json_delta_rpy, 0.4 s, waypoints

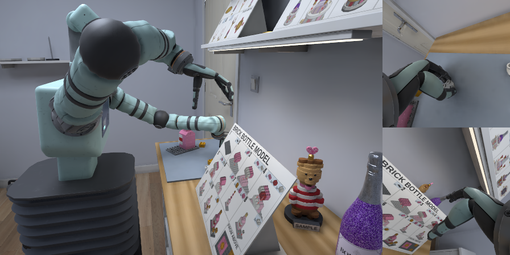R 413 -266 383, 16 -27 -95, 93 -27 23, 81, tips 13 -10 103, 18 89 104, 3 89 105. L 613 221 19, 0 0 -100, -47 -88 0, 21, tips 13 -23 103, 18 -54 104, 4 -59 105. Base. Camera 228 -883 504, 19 94 -29, 98 -20 -2

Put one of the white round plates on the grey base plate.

{"right": {"position": {"x": 0.2, "y": 0.6, "z": 0.1}, "rotation": {"roll": -0.1, "pitch": -0.1, "yaw": 0.0}, "thumb": {"thumb_x": -0.1, "thumb_y": 0.0, "thumb_z": 0.0}}, "left": {"position": {"x": -1.0, "y": 1.1, "z": 0.7}, "rotation": {"roll": 0.0, "pitch": 0.1, "yaw": 0.1}, "grip": 0.25, "thumb": {"thumb_x": 0.1, "thumb_y": 2.8, "thumb_z": 0.4}, "index": {"index_x": 0.0, "index_y": -4.8, "index_z": 1.3}, "middle": {"middle_x": -0.2, "middle_y": 0.6, "middle_z": 0.4}}, "base": {"forward": 0.0, "left": 0.1, "turn_left": 0.0}}
